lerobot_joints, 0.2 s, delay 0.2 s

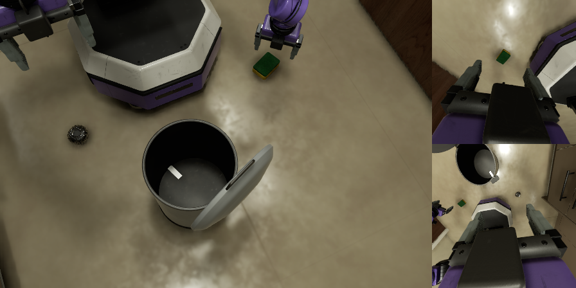R joints 170 22 23 92 10 -106 55, 462 -226 787, 0 0 -100, 0 -100 0, 94. L joints 133 7 -1 123 -29 -19 -9, 371 284 362, -8 8 -99, -66 -75 -1, 94. Torso joints 305. Camera 862 -158 1278, -30 17 -94, 42 91 3
{"right_j1.pos": 169.6, "right_j2.pos": 21.6, "right_j3.pos": 23.2, "right_j4.pos": 91.5, "right_j5.pos": 9.6, "right_j6.pos": -105.6, "right_j7.pos": 55.5, "right_grip.pos": 100, "left_j1.pos": 132.7, "left_j2.pos": 7.2, "left_j3.pos": -0.9, "left_j4.pos": 122.8, "left_j5.pos": -29.2, "left_j6.pos": -19.2, "left_j7.pos": -8.7, "left_grip.pos": 100, "t1.pos": 304.7}

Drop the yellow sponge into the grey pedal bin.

{"right_j1.pos": 169.6, "right_j2.pos": 21.5, "right_j3.pos": 23.2, "right_j4.pos": 91.5, "right_j5.pos": 9.6, "right_j6.pos": -105.6, "right_j7.pos": 55.5, "right_grip.pos": 100, "left_j1.pos": 113.1, "left_j2.pos": 1.3, "left_j3.pos": -9.0, "left_j4.pos": 119.8, "left_j5.pos": -41.2, "left_j6.pos": 5.1, "left_j7.pos": -17.7, "left_grip.pos": 100, "t1.pos": 304.7}
